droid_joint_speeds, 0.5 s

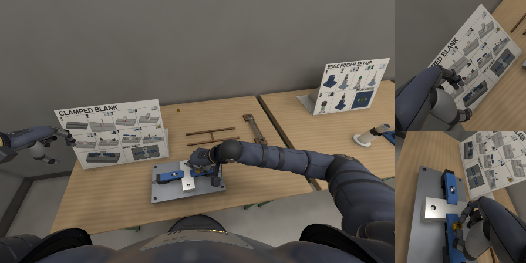R joints 46 38 -80 121 45 -57 13, 355 -10 89, -4 -2 -100, 37 93 -3, 4, tips 17 33 107, 20 60 108, 6 44 72, -10 41 64, -22 40 58. L joints 99 116 -99 132 82 -56 8, 351 429 273, 0 0 -100, -98 18 0, 49, tips 15 -15 124, 24 -78 125, 6 -79 125, -10 -40 66, -21 -39 60. Torso joints 838. Base. Camera 124 -1 680, 59 -1 -80, -1 -100 0

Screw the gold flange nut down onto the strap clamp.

[0.00, 0.00, 0.00, 0.00, 0.00, 0.00, 0.00, 0.90, -0.005, -0.015, 0.004, 0.004, 0.021, 0.005, 0.000, 0.000, 0.000, 0.000, 0.000, 0.000, 0.000, 0.000, 0.000, 0.00, 0.00, 0.00, 0.00, 0.00, 0.00, 0.00, 0.49, 0.000, 0.000, 0.000, 0.000, 0.000, 0.000, 0.000, 0.000, 0.000, 0.000, 0.000, 0.000, 0.000, 0.000, 0.000, 0.000, 0.000, 0.000, 0.000]
